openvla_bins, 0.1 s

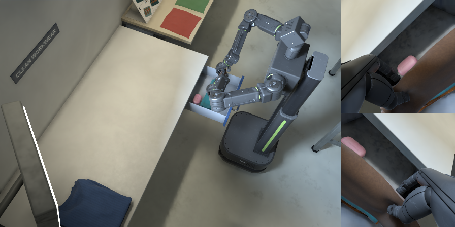R 366 -285 2263, 23 57 79, -89 -21 40, 6, tips 14 28 104, 17 47 105, 4 47 105, -11 42 103, -23 42 92. L 295 -143 2181, 23 57 79, 89 20 -40, 7, tips 13 -26 105, 17 -46 106, 3 -46 105, -10 -41 103, -23 -41 91. Base. Camera 2641, 3 -49 -87

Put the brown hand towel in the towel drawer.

129 132 135 127 130 127 0 128 128 128 128 128 128 128 128 128 128 128 128 128 128 128 129 133 135 127 129 127 0 128 128 128 128 128 128 128 128 128 128 128 128 128 129 128 128 128 128
